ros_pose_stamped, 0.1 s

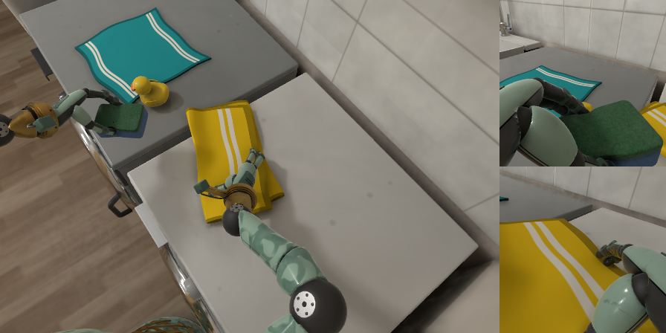R 513 -145 9, 36 47 -80, 84 -55 6, 81, tips 12 -31 89, 18 110 90, 2 112 90. L 536 101 131, 14 -73 -67, -99 -16 -4, 49, tips 13 -6 104, 18 -68 106, 4 -69 105. Camera 191 -200 710, 44 2 -90, 15 -99 6
right_pose: {position: {x: 0.5134, y: -0.1454, z: 0.0093}, orientation: {x: -0.831, y: -0.460, z: -0.288, w: 0.125}}
right_gripper: {position: 0.0806}
right_thumb: {thumb_x: 0.0122, thumb_y: -0.0312, thumb_z: 0.0887}
right_index: {index_x: 0.0179, index_y: 0.1101, index_z: 0.0896}
right_middle: {middle_x: 0.0024, middle_y: 0.1115, middle_z: 0.0899}
left_pose: {position: {x: 0.5365, y: 0.1009, z: 0.1307}, orientation: {x: 0.689, y: -0.599, z: 0.321, w: 0.252}}
left_gripper: {position: 0.0494}
left_thumb: {thumb_x: 0.0125, thumb_y: -0.0065, thumb_z: 0.1044}
left_index: {index_x: 0.0177, index_y: -0.0679, index_z: 0.1056}
left_middle: {middle_x: 0.0036, middle_y: -0.0690, middle_z: 0.1054}

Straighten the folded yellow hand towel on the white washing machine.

right_pose: {position: {x: 0.4929, y: -0.1582, z: 0.0075}, orientation: {x: -0.851, y: -0.450, z: -0.249, w: 0.108}}
right_thumb: {thumb_x: 0.0092, thumb_y: -0.0334, thumb_z: 0.0867}
right_index: {index_x: 0.0179, index_y: 0.1102, index_z: 0.0898}
right_middle: {middle_x: -0.0016, middle_y: 0.1075, middle_z: 0.0929}
left_pose: {position: {x: 0.5368, y: 0.1005, z: 0.1307}, orientation: {x: 0.690, y: -0.599, z: 0.321, w: 0.251}}
left_gripper: {position: 0.0348}
left_thumb: {thumb_x: 0.0133, thumb_y: -0.0108, thumb_z: 0.1044}
left_index: {index_x: 0.0177, index_y: -0.0661, index_z: 0.1055}
left_middle: {middle_x: 0.0040, middle_y: -0.0665, middle_z: 0.1046}
